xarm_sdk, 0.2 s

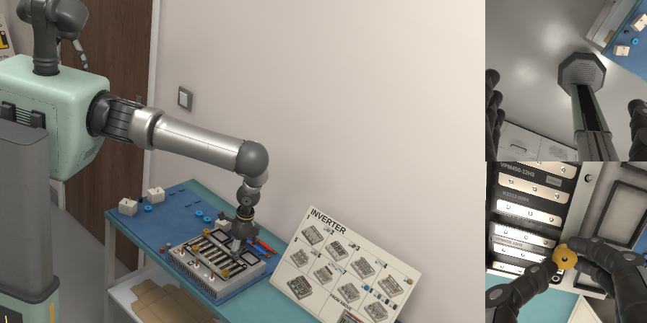R 305 -547 88, -1 0 -100, 100 -8 -1, 13, tips 0 -17 144, 23 10 146, 0 14 146, -23 87 140. L 438 209 547, 0 0 -100, 0 -100 0, 126, tips 0 76 145, 23 -74 147, 0 -74 147, -23 -74 147. Base. Camera -1084 -878 1239, 84 22 -49, 33 -93 14
right.set_servo_cartesian([305.1, -546.7, 88.1, -179.4, 0.2, 85.2])
right.set_gripper_position(90)
right.move_thumb(0.0, -16.7, 144.2)
right.move_index(23.0, 10.0, 146.0)
right.move_middle(0.0, 14.3, 146.0)
right.move_ring(-23.0, 87.3, 140.3)
left.set_servo_cartesian([438.0, 208.9, 546.9, -180.0, 0.1, 0.1])
left.set_gripper_position(850)
left.move_thumb(0.0, 75.7, 144.9)
left.move_index(23.0, -74.1, 146.5)
left.move_middle(0.0, -74.1, 146.5)
left.move_ring(-23.0, -74.1, 146.5)
base.move(0.0, 0.0, 0.0)

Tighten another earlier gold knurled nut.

right.set_servo_cartesian([303.4, -547.0, 88.0, -179.7, 0.5, 75.2])
right.set_gripper_position(0)
right.move_thumb(0.0, -1.2, 137.3)
right.move_index(23.0, -1.7, 141.0)
right.move_middle(0.0, 0.2, 141.0)
right.move_ring(-23.0, 80.3, 144.3)
left.set_servo_cartesian([437.8, 208.9, 546.9, -180.0, 0.1, 0.0])
base.move(-0.1, 0.0, 0.0)
